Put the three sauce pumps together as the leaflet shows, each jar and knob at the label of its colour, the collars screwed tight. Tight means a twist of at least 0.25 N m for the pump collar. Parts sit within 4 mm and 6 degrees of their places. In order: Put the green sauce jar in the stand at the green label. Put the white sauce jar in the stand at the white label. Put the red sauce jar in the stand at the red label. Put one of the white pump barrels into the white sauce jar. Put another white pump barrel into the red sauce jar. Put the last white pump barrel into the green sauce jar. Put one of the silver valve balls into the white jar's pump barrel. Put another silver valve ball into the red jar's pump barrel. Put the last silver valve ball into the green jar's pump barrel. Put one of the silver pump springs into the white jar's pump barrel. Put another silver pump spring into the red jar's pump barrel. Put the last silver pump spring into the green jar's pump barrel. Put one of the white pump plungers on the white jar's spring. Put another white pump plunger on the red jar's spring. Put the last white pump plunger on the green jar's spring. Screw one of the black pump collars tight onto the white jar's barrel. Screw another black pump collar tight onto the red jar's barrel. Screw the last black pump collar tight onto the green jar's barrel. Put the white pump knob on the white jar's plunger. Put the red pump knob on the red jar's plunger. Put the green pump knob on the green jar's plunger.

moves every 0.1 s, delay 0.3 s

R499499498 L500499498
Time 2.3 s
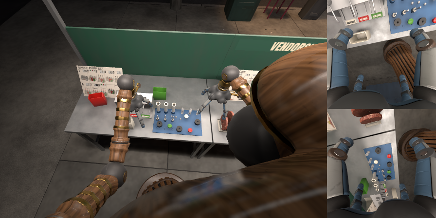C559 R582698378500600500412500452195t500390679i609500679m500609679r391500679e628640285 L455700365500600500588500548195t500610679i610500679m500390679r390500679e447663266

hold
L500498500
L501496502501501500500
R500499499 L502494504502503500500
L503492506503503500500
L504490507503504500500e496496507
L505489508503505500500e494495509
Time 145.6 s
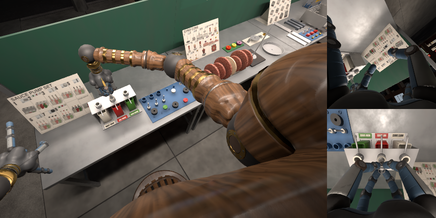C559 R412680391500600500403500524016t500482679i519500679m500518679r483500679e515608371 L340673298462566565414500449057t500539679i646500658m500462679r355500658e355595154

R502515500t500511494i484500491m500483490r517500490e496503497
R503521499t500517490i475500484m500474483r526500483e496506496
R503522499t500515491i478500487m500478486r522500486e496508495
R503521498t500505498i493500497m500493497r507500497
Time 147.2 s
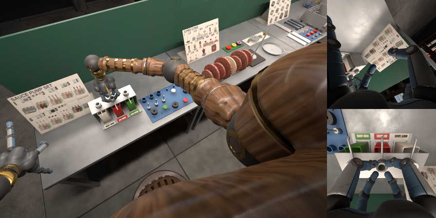C559 R412693391500600500403500524033t500474679i527500679m500528679r474500679e514613368 L340674298462566565414500449057t500539679i646500658m500462679r355500658e355595154

R528485515t500496500i504500500m500504500r496500500
R541494521e530499510
R547500524e536501508
R547501525m500501500e535502506
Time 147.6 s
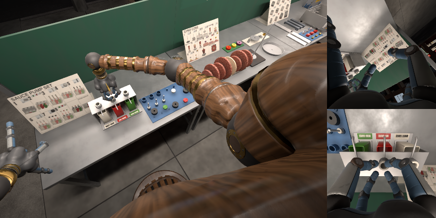C559 R415689393500600500403500524032t500474679i526500679m500526679r474500679e517612370 L341674298462566565414500449057t500539679i646500658m500462679r355500658e355595154

R547503525e533502504
R546504525e531502502
R545505525e529503500
R544506524e527502500
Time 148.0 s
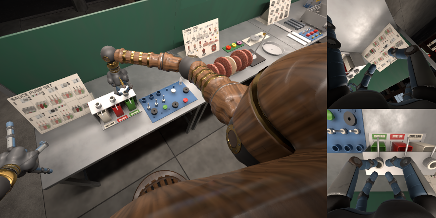C559 R431688402499600501403499524040t500470679i530500679m500530679r471500679e534613373 L340673298462566565414500449057t500539679i646500658m500462679r355500658e354595154

R545507524e527501499
R546507524e526501498
R546508523e525502497
R545508523e524500497
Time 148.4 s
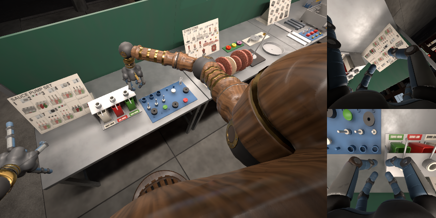C559 R453691415499600500403499524040t500470679i530500679m500530679r471500679e550614373 L340673298462566565414500449057t500539679i646500658m500462679r355500658e354595154

R545509523e522500497
R544510524e519500497
R544510524e517499497
R545509524e516498497
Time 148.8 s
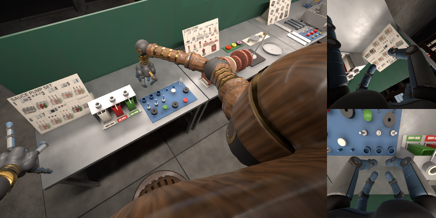C559 R473695426499600500403499523040t500470679i530500679m500530679r471500679e562615372 L340673298462566565414500449057t500539679i646500658m500462679r355500658e354595153

R547508525e515498497
R547508525e513498498
R547508523e512498498
R546508522e510498498
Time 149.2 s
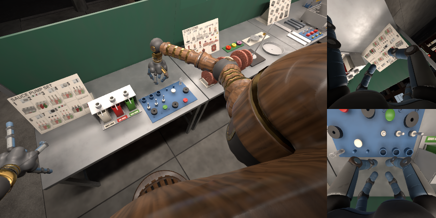C559 R492700437500600500403500523040t500470679i530500679m500530679r470500679e572615370 L340673298462566565414500449057t500539679i646500658m500462679r355500658e354595154

R546508524e506497500
R545509524e502496502
R544509524
R543510522
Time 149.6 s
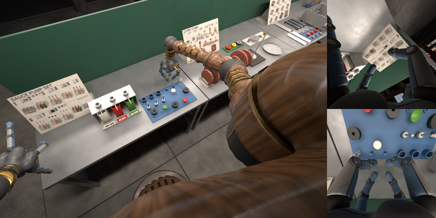C559 R513704448499600500403499523040t500470679i530500679m500530679r470500679e579614369 L340673298462566565414500449057t500539679i646500658m500462679r355500658e354595153

R532515515
R518518507
R506513502
R501505499
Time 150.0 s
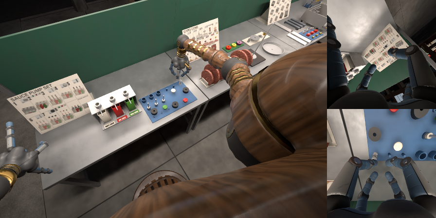C559 R532708459499600499403499523040t500470679i530500679m500530679r470500679e579613369 L340673298462566565414500449057t500539679i646500658m500462679r355500658e354595153

hold
hold
hold
hold
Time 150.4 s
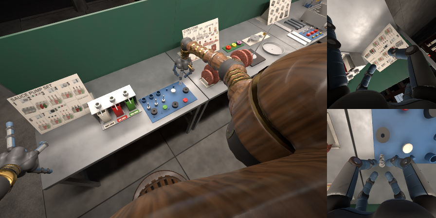C559 R537714461499600500403499524040t500470679i530500679m500530679r470500679e577614369 L340673298462566565414500449057t500539679i646500658m500462679r355500658e354595153

R500499499
R499499499
hold
hold
hold
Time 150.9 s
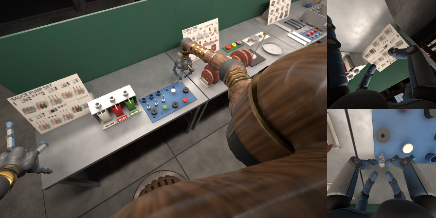C559 R537714461500600500403500524040t500470679i530500679m500530679r470500679e577614369 L340673298462566565414500449057t500539679i646500658m500462679r355500658e354595153

R501508497
R500516497t500503500i497500500m500497500r503500500
R500518497t500506500i495500500m500495500r505500500
R501514498m500495500r505500500
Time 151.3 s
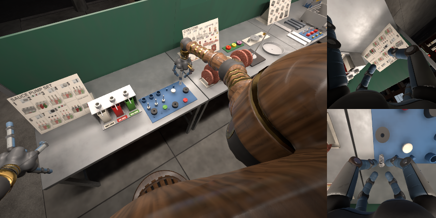C559 R537714461500600500403500524040t500470679i530500679m500530679r470500679e577614369 L340673298462566565414500449057t500539679i646500658m500462679r355500658e354595154

R500508498500501500500t500506500i495500500m500495500r506500500
Rt500506500i495500500m500495500r506500500
Rt500506500i495500500m500495500r506500500
Rt500506500i494500500m500494500r506500500
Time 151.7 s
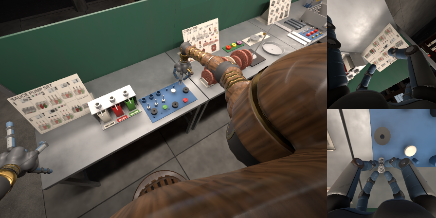C559 R537722461500600500403500524030t500476679i526500679m500525679r475500679e573617368 L340673298462566565414500449057t500539679i646500658m500462679r355500658e354595153

Rt500506500i494500500m500494500r506500500
Rt500501499i494500499m500499499r502500499
Rt500503498i497500498m500496497r505500497
Rt500506496i493500496m500491495r509500495
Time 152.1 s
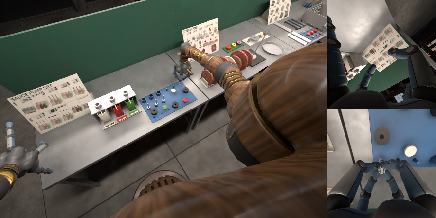C559 R537722461500600500403500524019t500482679i521500679m500521679r480500680e573617368 L340673298462566565414500449057t500539679i646500658m500462679r355500658e354595153

R501497499
R501486499r508500496e504492503
R500473498m500492497
R495463495i493500496
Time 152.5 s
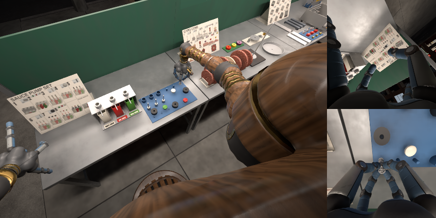C559 R537722461500600500403500524017t500483679i519500679m500520679r482500679e573617368 L340673298462566565414500449057t500539679i646500658m500462679r355500658e354595153

R488459491t500506497m499491496r508500496
R475467484t500507497i492500495m499490495r509500495
R463478479i491500496r510500495e499496503
R456484477e492497505
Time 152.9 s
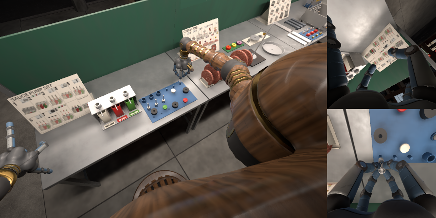C559 R535710459500600500403500525016t500483679i518500679m500520680r482500679e579614368 L340673298462566565414500449057t500539679i646500658m500462679r355500658e354595153

R455485477e488499505
R455485476499499500500t500507496i491501495e486499505
R455484476e484499506
R457484476e482499506
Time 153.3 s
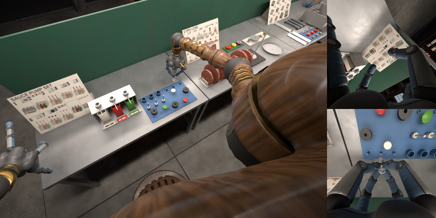C559 R518700451500600501403500525016t500484679i518500679m500519679r482500679e582612368 L340673298462566565414500449057t500539679i646500658m500462679r355500658e354595154

R457484476e481498506
R458485476e480498506
R457485475e478498507
R458484476e476498507
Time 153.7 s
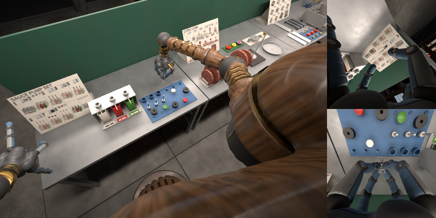C559 R498693440500600500403500524016t500484679i518500679m500520679r482500679e577612370 L340673298462566565414500449057t500539679i646500658m500462679r355500658e354595154

R458484477e474496507
R458484476
R458484476
R458484475i492500496m500489495
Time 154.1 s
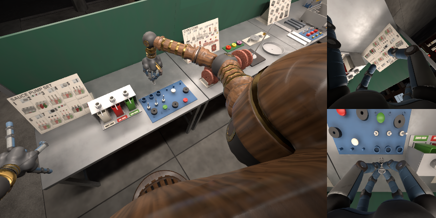C559 R479686429500600500403500524016t500484679i518500679m500520679r482500679e569611373 L340673298462566565414500449057t500539679i646500658m500462679r355500658e354595154

R458484474e469494505
R458485474e467492505
R458485475e465493503
R458485477e463493502
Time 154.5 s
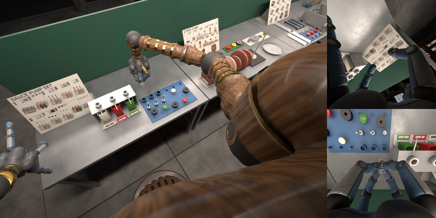C559 R460679418500600500403500524016t500484679i518500679m500520680r482500679e557609375 L340673298462566565414500449057t500539679i646500658m500462679r355500658e354595154

R460488479e465494500
R470497484e472498498
R482506489e481502497
R493507494
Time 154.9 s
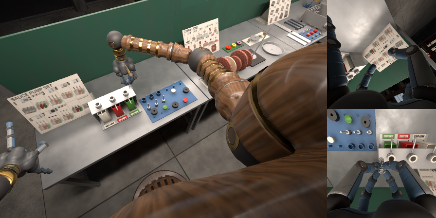C559 R443674409500600500403500524016t500484679i518500679m500520680r482500679e542606377 L340674298462566565414500449057t500539679i646500658m500462679r355500658e354595154

R501505498
R503502500
R502501500
hold
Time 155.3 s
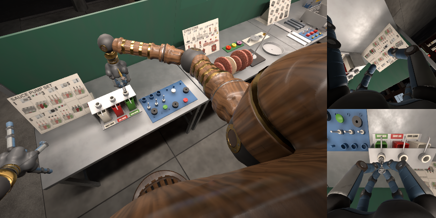C559 R433675404501600500403501524016t500484679i518500679m500520680r482500679e534606376 L340673298462566565414500449057t500539679i646500658m500462679r355500658e355595154

Rt500506497m500488494
hold
hold
hold
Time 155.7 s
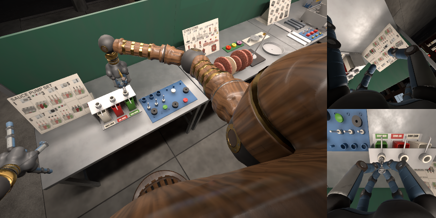C559 R433675404500600500403500524016t500484679i518500679m500520680r482500679e534607376 L340673298462566565414500449057t500539679i646500658m500462679r355500658e354595154

hold
R502499500
R503499500
hold
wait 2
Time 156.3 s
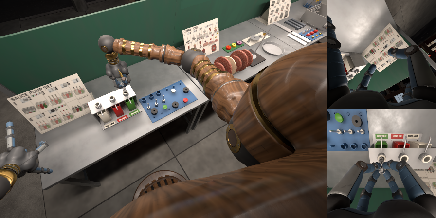C559 R433675404500600500403500524016t500484679i518500679m500519680r482500679e534607376 L340673298462566565414500449057t500539679i646500658m500462679r355500658e354595154

R499500500
R498503501
R499507500
R501510499
R502507499
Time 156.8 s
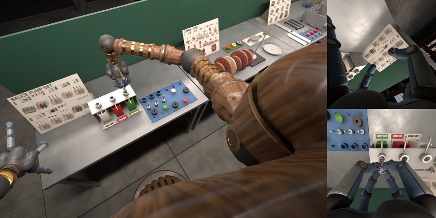C559 R433676404500600500403500524016t500484679i518500679m500519680r482500679e534607376 L340673298462566565414500449057t500539679i646500658m500462679r355500658e354595154

hold
hold
hold
R501499500
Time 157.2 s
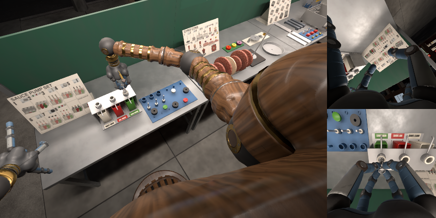C559 R432679404500600500403500524016t500484679i518500679m500519680r482500679e533608375 L340673298462566565414500449057t500539679i646500658m500462679r355500658e354595154

R501500500t500508496i489500494m499485491r513501493
R501507500t500514492i481500489m499476485r522500487
R501515500t500520488i473500483m499469479r529500481
R501522500i473500483
R501525500t500515491i479500488m499477486r522501487e495508495
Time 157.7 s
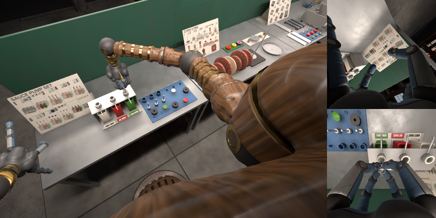C559 R432680404500600500403500524015t500484679i518500679m500519679r482500679e533608375 L340673298462566565414500449057t500539679i646500658m500462679r355500658e354595154

R501522499t500505497i493500496m500492496r508500496e495506496
R501516499t500499500i501500500m500501500r499500500
R501509499t500499500i502500500m500502500r499500500
Rt500499500i502500500m500502500r498500500
